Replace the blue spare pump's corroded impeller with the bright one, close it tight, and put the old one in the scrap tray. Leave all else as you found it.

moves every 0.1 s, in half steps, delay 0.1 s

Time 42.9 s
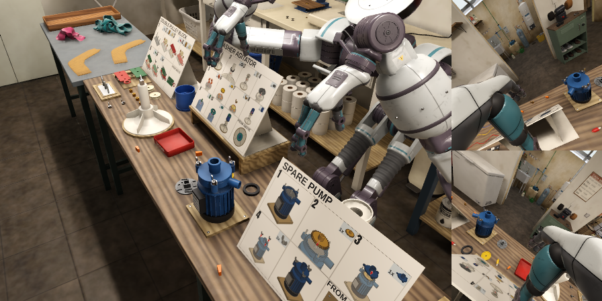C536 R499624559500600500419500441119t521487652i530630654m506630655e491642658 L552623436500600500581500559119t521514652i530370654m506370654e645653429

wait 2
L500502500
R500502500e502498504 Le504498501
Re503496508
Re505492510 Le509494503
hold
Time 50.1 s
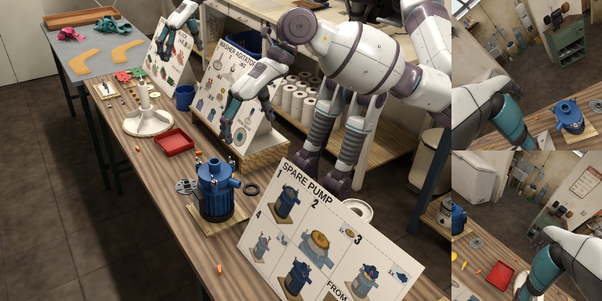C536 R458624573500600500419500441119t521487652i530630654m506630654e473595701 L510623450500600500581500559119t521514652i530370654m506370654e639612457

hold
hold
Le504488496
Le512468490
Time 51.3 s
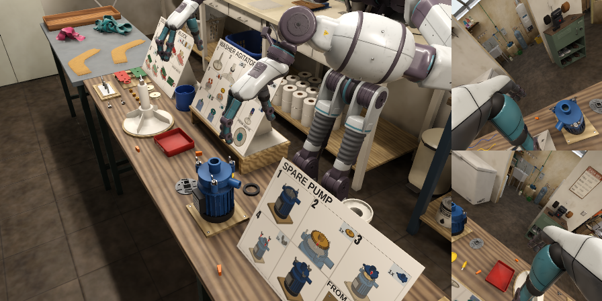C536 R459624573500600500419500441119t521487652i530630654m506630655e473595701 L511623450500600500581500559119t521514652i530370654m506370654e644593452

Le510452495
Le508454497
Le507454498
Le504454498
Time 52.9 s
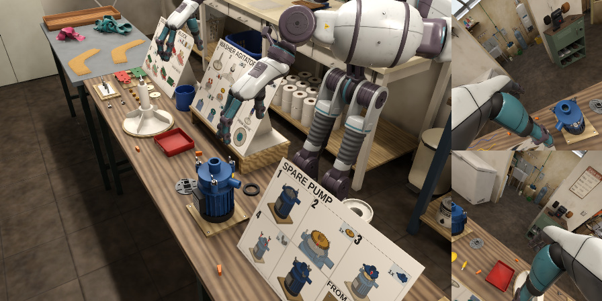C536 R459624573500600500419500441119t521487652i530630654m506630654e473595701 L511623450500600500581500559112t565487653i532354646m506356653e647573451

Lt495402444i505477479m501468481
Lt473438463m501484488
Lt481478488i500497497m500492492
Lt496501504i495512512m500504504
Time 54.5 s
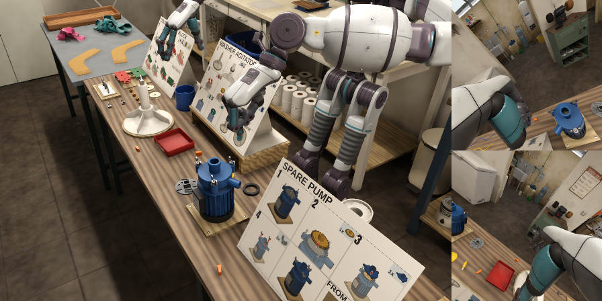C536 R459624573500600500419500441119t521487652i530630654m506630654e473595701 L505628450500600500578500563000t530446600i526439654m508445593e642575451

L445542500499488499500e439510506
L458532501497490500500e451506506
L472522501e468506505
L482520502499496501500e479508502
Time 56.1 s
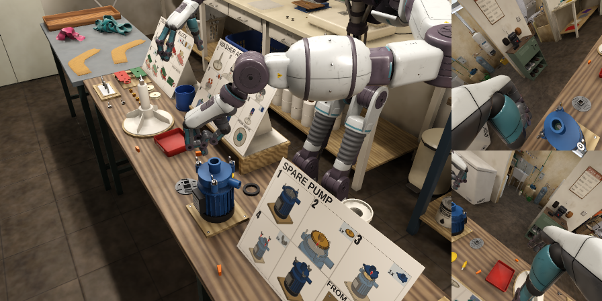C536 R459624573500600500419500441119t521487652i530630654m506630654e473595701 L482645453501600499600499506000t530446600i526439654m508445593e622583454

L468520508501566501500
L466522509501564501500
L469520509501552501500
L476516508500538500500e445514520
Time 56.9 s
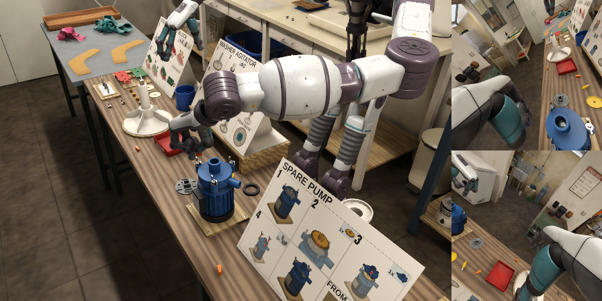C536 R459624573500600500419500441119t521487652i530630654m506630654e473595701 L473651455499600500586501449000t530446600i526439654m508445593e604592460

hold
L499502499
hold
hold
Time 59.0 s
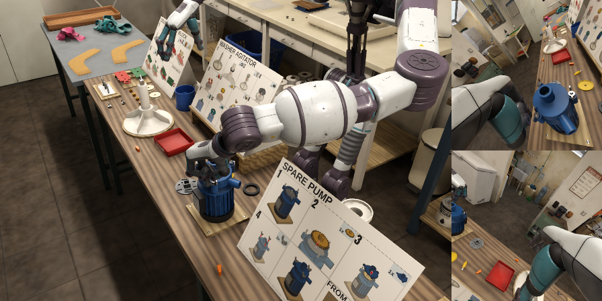C536 R459624573500600500419500441119t521487652i530630654m506630654e473595701 L483668447499600500586500449000t530446600i526439654m508445593e611600459

L499500501
L499498501
hold
hold
hold
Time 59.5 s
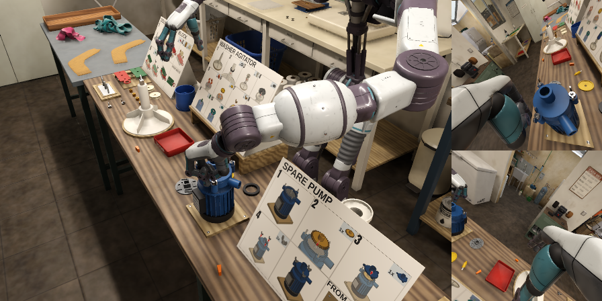C536 R459624573500600500419500441119t521487652i530630654m506630654e473595701 L483667447499600500586500449000t530446600i526439654m508445593e611600459

L513500495
L524500489
L527500489
L523500497
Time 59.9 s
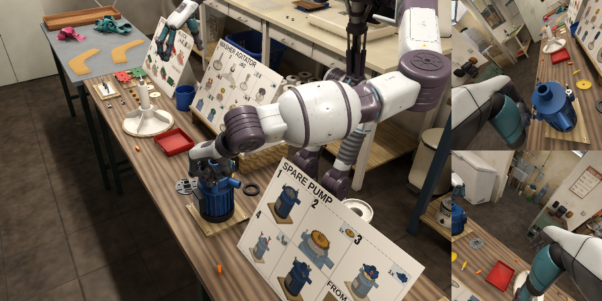C536 R458624573500600500419500441119t521487652i530630654m506630654e473595701 L485667446499600500586500449000t530446600i526439654m508445593e613600458

L517500502
L514502505
L514502508i500503499
L514502511
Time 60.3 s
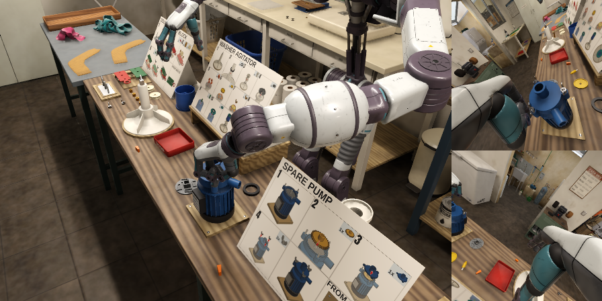C536 R458624573500600500419500441119t521487652i530630654m506630654e473595701 L489667446499600500586501449000t530446600i525438654m508445593e617600457

L515500514i501503499
L512500517
L506500517
L502502518
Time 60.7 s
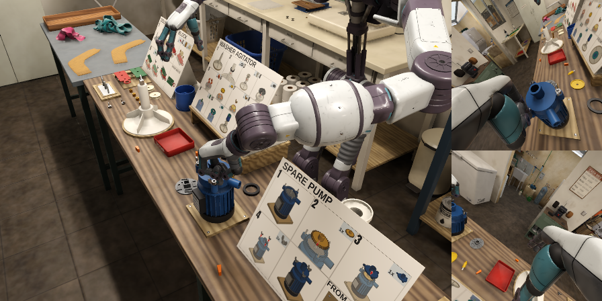C536 R459624573500600500419500441119t521487652i530630654m506630654e473595701 L491667448499600500586500449000t530446600i526441653m508445593e621600456

L502502513
Li499500500
hold
hold
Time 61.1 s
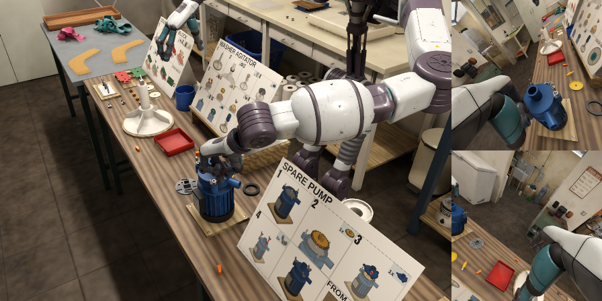C536 R459624573500600500419500441119t521487652i530630654m506630654e473595701 L492667450499600500586500449000t530446600i526442653m508445593e621600456

Li500499500
L496502504
L488500516i499499500e489492500
L480498527i499498501
L468498522i499497501
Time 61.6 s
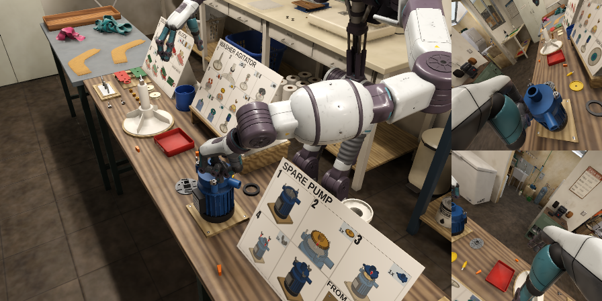C536 R459624573500600500419500441119t521487652i530630654m506630654e473595701 L491667451499600500586501449000t530447600i526442653m508445593e621600456

L461502507
L464502483
L475502465i499496501
L499500458
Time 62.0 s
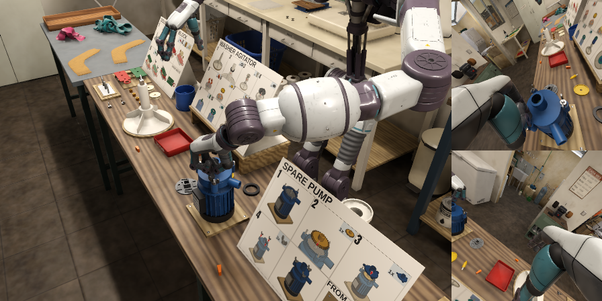C536 R459624573500600500419500441119t521487652i530630654m506630655e473595701 L484667453500600500586500449000t530446600i526442653m508445593e614600458

L520500461
L538498478i499497501
L544500497499500499500e542490488
L537502519
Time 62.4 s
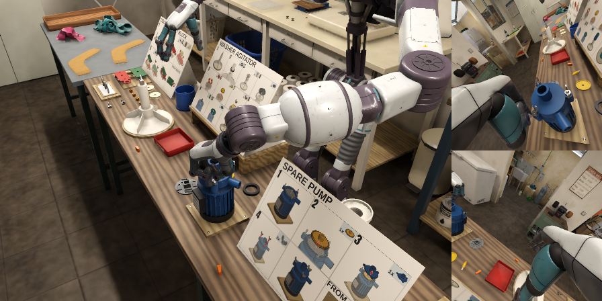C536 R458624573500600500419500441119t521487652i530630654m506630654e473595701 L487667446499600500586501449000t530445600i524431656m508445593e617600457

L525506538i501507498
L503508552i501507498
L489510561i501509498
L476510557i501509497
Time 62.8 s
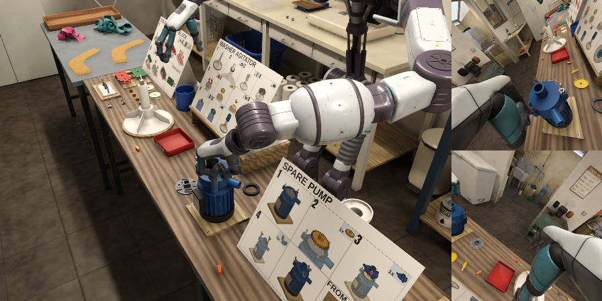C536 R458624571500600501419500441119t521487652i530630654m506630654e473595701 L489666446498600498588501452000t530445600i524432656m508445593e621598456

L472508545i501506498
L474504525i501504499
L483502506i500502499
L498500493i500499500e493498502
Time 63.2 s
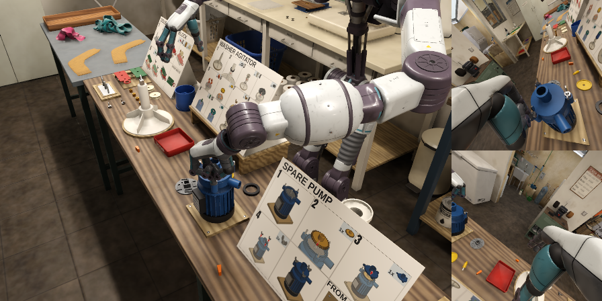C536 R459624572500600500419500441119t521487652i530630654m506630654e473596701 L484667448500600499586500450000t530448601i527449650m508445593e612600459

L519500482e517494494
L536502485i499497502e535496489
L544504500i499498501e545498487
L535504525i500501500e539498490
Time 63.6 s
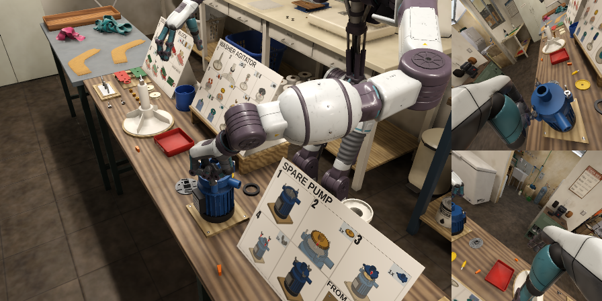C536 R458624573500600500419500441119t521487652i530630654m506630654e473596702 L487666446500600499586500449000t530446600i526441653m508445593e617599457

L518504542i499500500
L491500544i500499500
L470500535
L458502515
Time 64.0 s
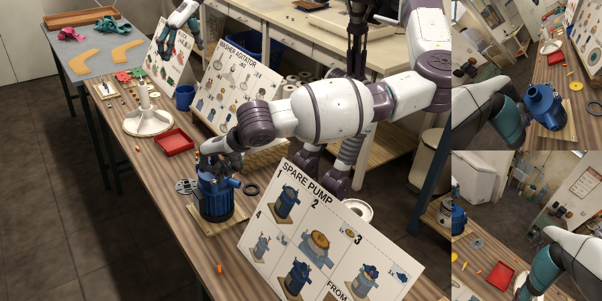C536 R459623572500600500419500441119t521487652i530630654m506630655e473595701 L491667451500600499586500449000t530446600i526443653m508445593e621599456

L459502491i499494502
L472502471
L488500458i499494502
L510500460i499494502
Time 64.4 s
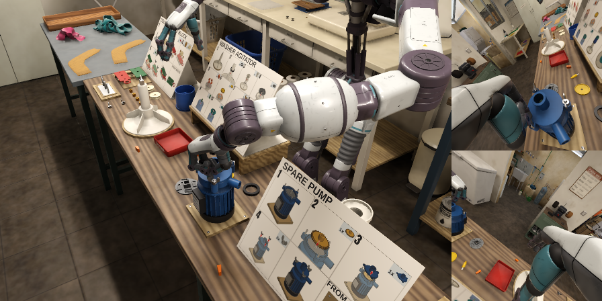C536 R458624573500600500419500441119t521487652i530630654m506630654e473596701 L483667450500600500586500449000t530445600i526439654m508445593e612600458

L529502470i499495501e522494494
L539504490i499497501e541492489
L540502510i500502499
L528504532i501507498
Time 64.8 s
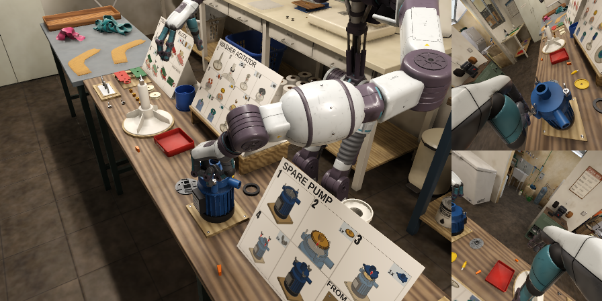C536 R458623573500600500419500441119t521487652i530630654m506630654e473595701 L488666446499600499586500449000t530445600i524428657m508445593e618599457

L513506551
L492506558i501510497
L479504563i502511497
L470504552i502513495
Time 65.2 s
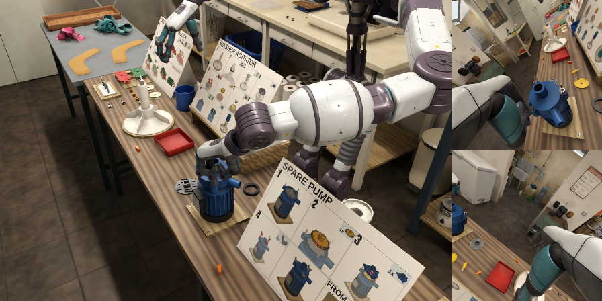C536 R458624571500600501420501441119t521487652i530630654m506630654e473595701 L488667446499600498588500452000t530445600i526439654m508445593e619599456

L471502536i501506498
L482498516i501503498
L494494497e485496505
L514494488i499497502
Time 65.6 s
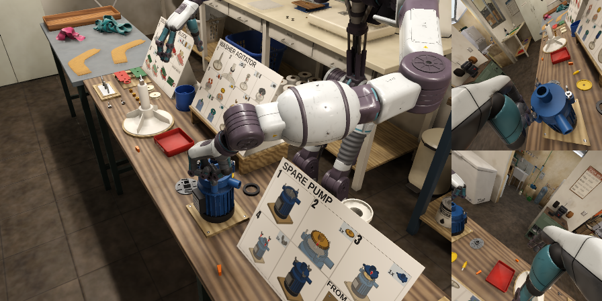C536 R459624572500600500419500441119t521487652i530630654m506630655e473596701 L484668448500600499586499450000t530446600i528453648m508445593e613601458

L531498485
L540504496i499496502
L537504516i500499500
L522502535i500499500
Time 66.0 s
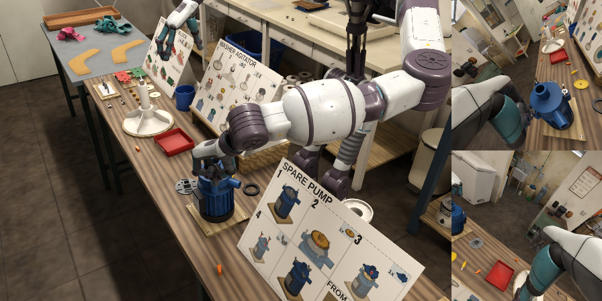C536 R458624573500600500419500441119t521487652i530630654m506630655e473595702 L488667446500600499586500449000t530446600i527445652m508445593e617600457

L501500545i500499500
L477500539i499497501
L460502522i499497501e465496508
L456502500i499497501
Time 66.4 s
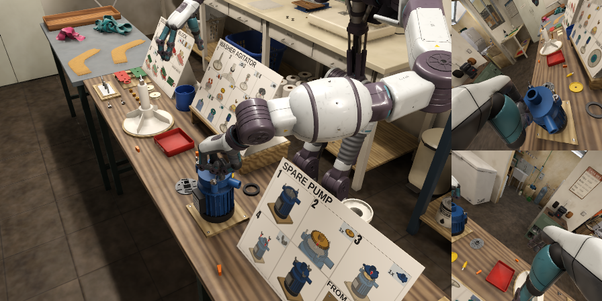C536 R459623573500600500419500441119t521487652i530630654m506630655e473595701 L489666453500600500586500449000t530445600i527448650m508445593e618600457

L463502478i499498501
L482500461i499497502
L502502455
L524504460i499500500
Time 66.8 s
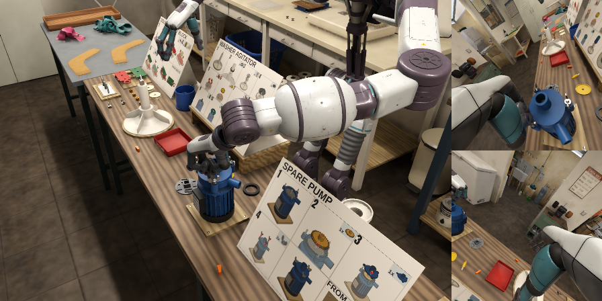C536 R459623573500600500419500441119t521487652i530630654m506630655e473595701 L483666450500600500586500449000t530445600i527445651m508445593e612600458

L539506476i501504498
L542502499
L536500523e541494489
L517498538e524492492
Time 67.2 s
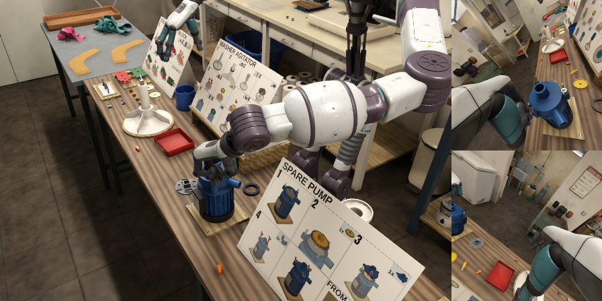C536 R458624572500600500419500441119t521487652i530630654m506630655e473596701 L489667446500600500586500449000t530445600i527444652m508445593e617600457

L497500544i500504499e506496497
L488504530i500503499e496502502
L492502512e496500502
hold
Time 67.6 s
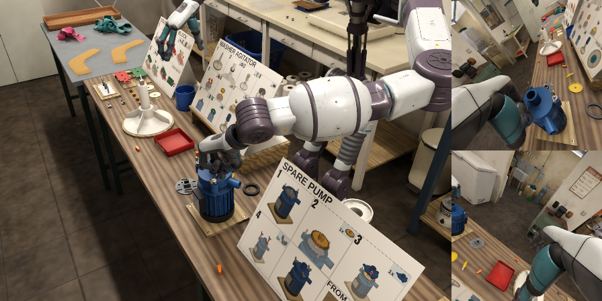C536 R459624573500600500419500441119t521487652i530630654m506630655e473596701 L491666453500600499586500449000t530446600i527449650m508445593e620599456

Li500500499
L501496499i500499500
L502474504
L507450515i499493504
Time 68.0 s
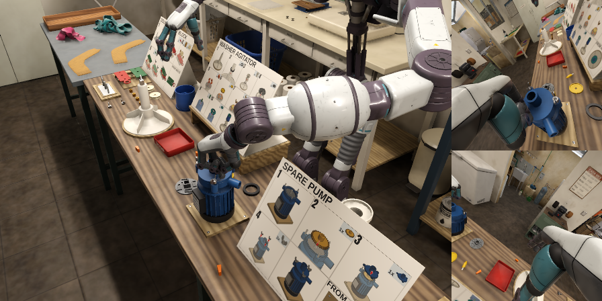C536 R459624573500600500419500441119t521487652i530630654m506630655e473595701 L490666453500600500586500449000t530446600i528450649m508445593e620599456

L524446539i498492504
L544464564i499494503e553478487
L556490578i499497501e561486488
L554508576i500499500e556494493
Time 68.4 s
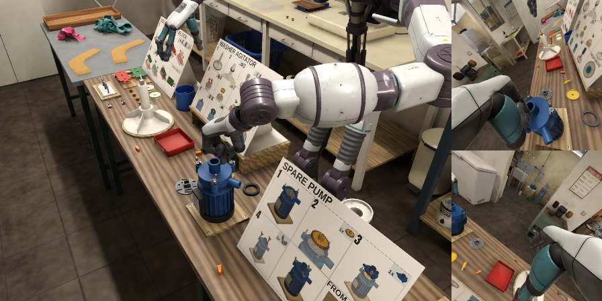C536 R458624573500600500419500441119t521487652i530630654m506630654e473595701 L495657461500600499586500449000t530446600i526441653m508445593e627595454

L537534557e537508496
L519552532
L506554511i500499500
L500538503
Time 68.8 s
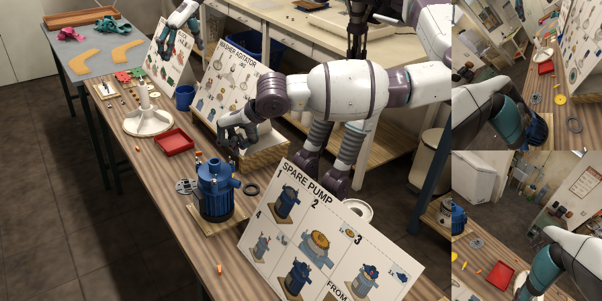C536 R459624573500600500419500441119t521487652i530630654m506630655e473596701 L503663473500600499586499449000t530446600i526441653m508445593e635595453

L500518500
hold
hold
hold
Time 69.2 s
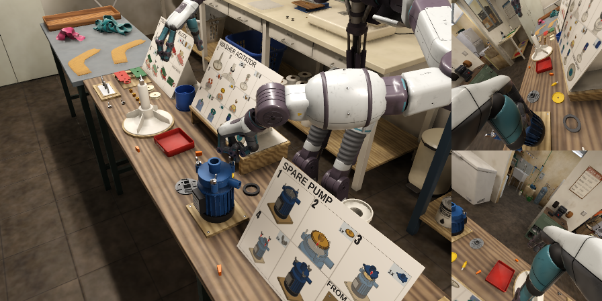C536 R459623573500600500419500441119t521487652i530630654m506630655e473596701 L503667473500600500586500449000t530446600i526441653m508445593e635598453

hold
hold
L489500506
L479498513
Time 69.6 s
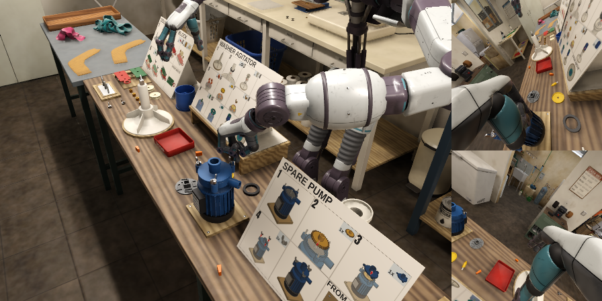C536 R459624573500600500419500441119t521487652i530630654m506630655e473596701 L503668473500600500586500449000t530446600i526441653m508445593e635598453

L478500512
L480500503
L483500498
L483500495i499497501
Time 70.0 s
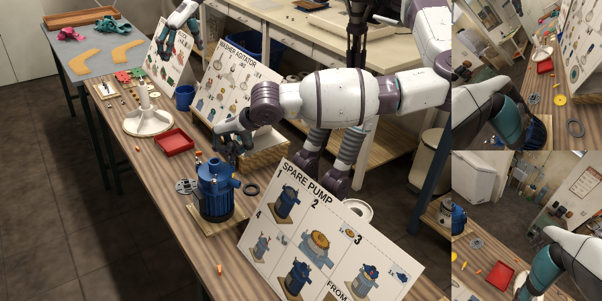C536 R459624573500600500419500441119t521487652i530630654m506630654e473596701 L499668475500600500586500449000t530447600i526442653m508445593e631598454

L486500492
L487500490
L488500489
L491500486
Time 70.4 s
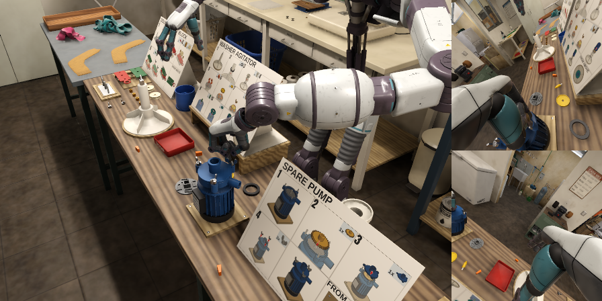C536 R459623573500600500419500441119t521487652i530630654m506630655e473596701 L496667474500600500586500449000t530446600i526440654m508445593e628599455

L494500483e494494500
L495502482
L497502486i499500500
Li500501500
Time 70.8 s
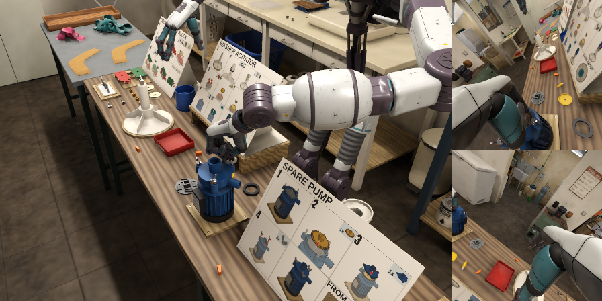C536 R459623573500600500419500441119t521487652i530630654m506630654e473596701 L495667471500600500586500449000t530446600i525439654m508445593e627598455

L501502496
Li500502499
L503502494
L511502483i500503499
L520504473i500499500
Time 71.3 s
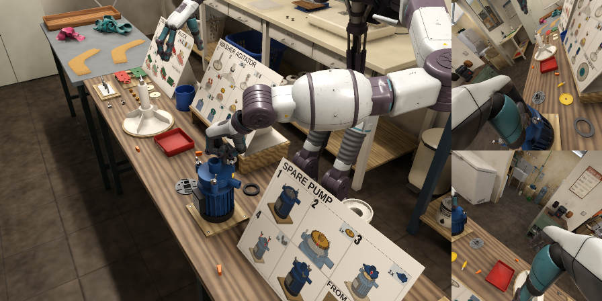C536 R459624573500600500419500441119t521487652i530630654m506630655e473596701 L495667471500600500586500449000t530445600i525438654m508445593e627599455

L533504476i500501500
L539504493
L539504515i501505499
L528504532i501507498
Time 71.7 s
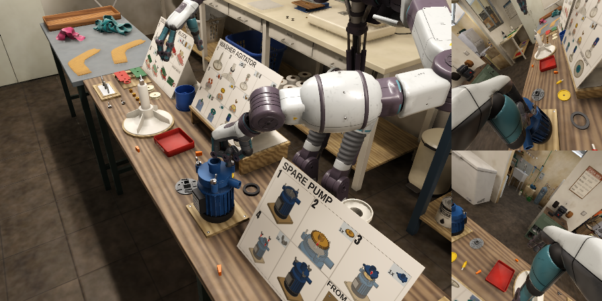C536 R459624573500600500419500441119t521487652i530630654m506630655e473596701 L500667467500600500586500449000t530445600i525433656m508445593e632598454

L508504546i501508497e504494498
L493504560i501508497
L473496540i500503499
L462500517
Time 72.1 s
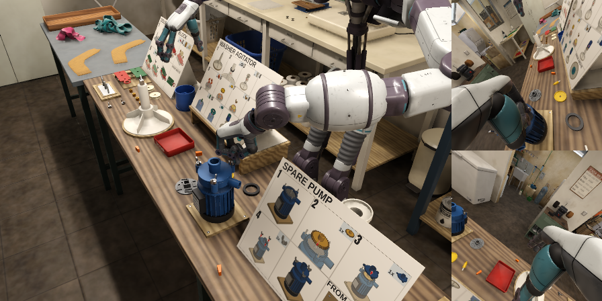C536 R459624572500600500419500441119t521487652i530630654m506630655e473596701 L502667472500600500587500450000t530445600i527447651m508445593e634597453

L463502484i499497501
L475502465i500499500
L496500458i500499500
L517500461
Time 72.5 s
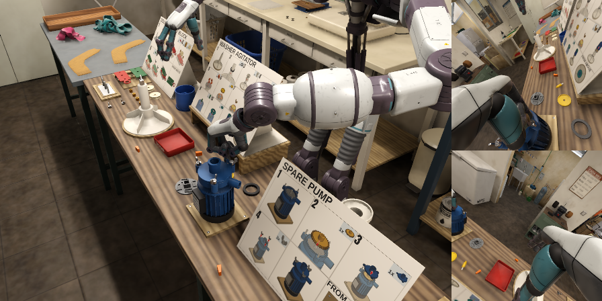C536 R458624573500600500419500441119t521487652i530630654m506630655e473596701 L495667471500600500586500449000t530446600i526441653m508445593e627599455

L535500475i500499500
L542500496e539492493
L537500516e535490495
L525502532e524494498
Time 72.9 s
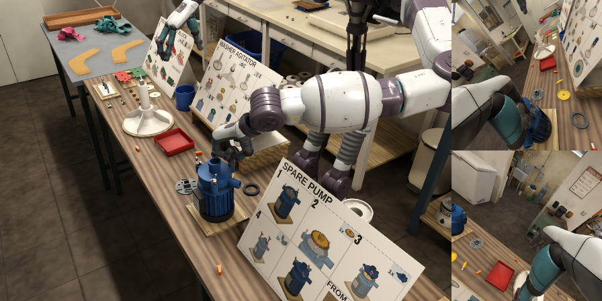C536 R459624573500600500419500441119t521487652i530630654m506630655e473596701 L500667467500600500586500449000t530446600i526440654m508445593e633598454

L504502542i499499500e503498500
L486502541e484500502
L467500529
L458500510i499497501
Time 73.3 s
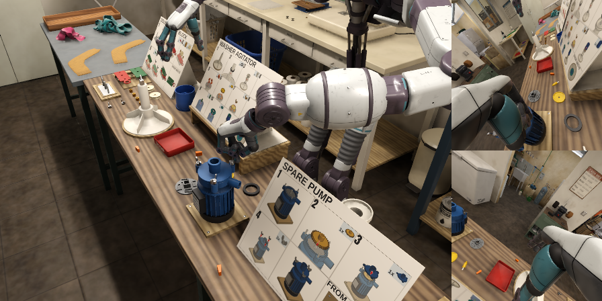C536 R459624572500600500419500441119t521487652i530630654m506630655e473595701 L503667473500600500586500449000t530447600i526443653m508445593e634598454

L463502484
L475502465i499497501
L496500458i499497501
L516500463
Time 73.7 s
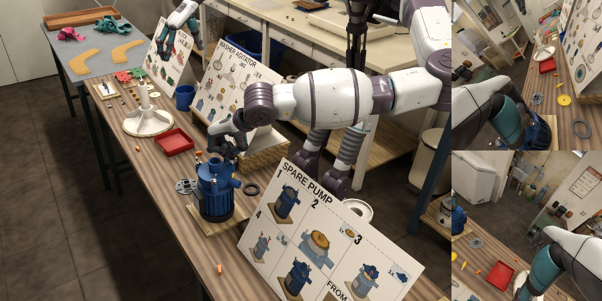C536 R458624573500600500419500441119t521487652i530630654m506630655e473595701 L495667472500600500586500449000t530446600i526440654m508445593e627599455

L533500476i500501500
L541500497i500503499
L536500517e537490493
L526502533i500504499
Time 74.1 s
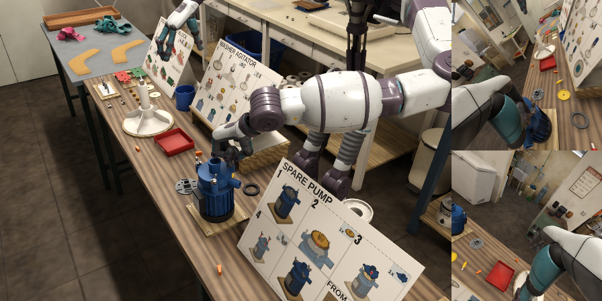C536 R459624573500600500419500441119t521487652i530630654m506630655e473595701 L500667467500600499586500449000t530445600i525435655m508445593e632599454

L506502547i500503499
L487498548i500502499
L468498533
L456500511
